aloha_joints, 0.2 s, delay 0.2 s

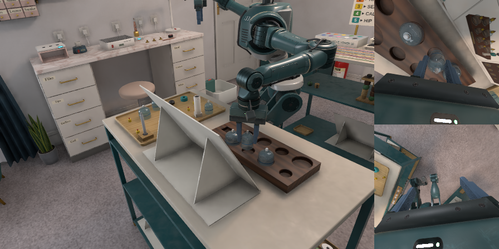R joints 113 51 -77 105 -66 115 -120, 389 -235 337, 0 0 -100, 0 -100 0, 110. L joints 97 123 -98 89 -94 88 -136, 139 680 82, 0 0 -100, 98 -21 0, 41. Torso joints 329. Base. Camera 185 1397 558, 18 -85 -50, -98 -16 -9
[1.692, 2.148, -1.712, 1.562, -1.634, 1.532, -2.366, 0.37, 1.972, 0.896, -1.344, 1.826, -1.157, 2.011, -2.088, 1.00, 0.329, 0.000, 0.000, 0.000]

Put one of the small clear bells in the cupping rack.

[1.690, 2.161, -1.723, 1.566, -1.635, 1.517, -2.374, 0.27, 1.972, 0.896, -1.344, 1.826, -1.157, 2.011, -2.088, 1.00, 0.329, 0.000, 0.000, 0.000]
